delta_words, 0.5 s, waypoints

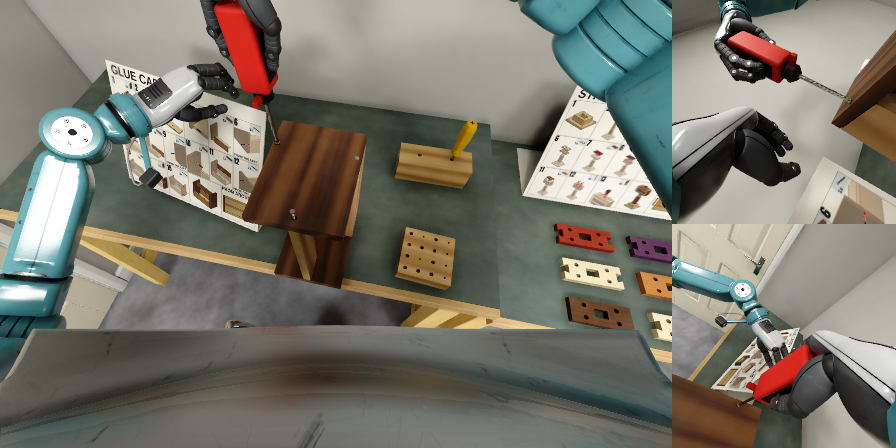R -111 236 369, -1 100 0, -90 -1 44, 35, tips 7 20 123, 20 68 125, 4 72 126. L -196 356 439, 42 65 63, -62 72 -32, 21, tips 15 -29 124, 21 -64 126, 4 -65 125. Base. Head 0 62. Camera 1477, 0 88 47, 100 0 0

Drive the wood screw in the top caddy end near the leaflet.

R right 2 down 12 away 1 cw 1 tipright 1 close 14t513547480i500468486m499479492 L away 1 tipaway 0 open 1t500501500i500500500m500500500 B500500500
